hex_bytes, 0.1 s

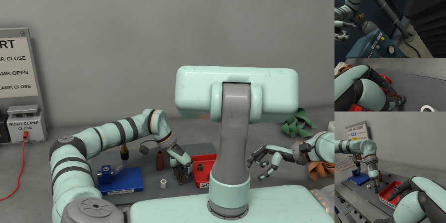R 254 658 760, -69 64 -34, -44 0 90, 26, tips 13 13 104, 13 66 105, 5 37 62. L 52 766 848, -1 100 0, -94 -1 35, 0, tips 13 -31 105, 13 -49 105, 5 -37 62. Base. Camera 805, 1 52 85, 100 -1 0

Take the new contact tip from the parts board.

800800800800800800AD08008008008008008008008008008048027DD800800800FFA800800800800800800800800800800800800
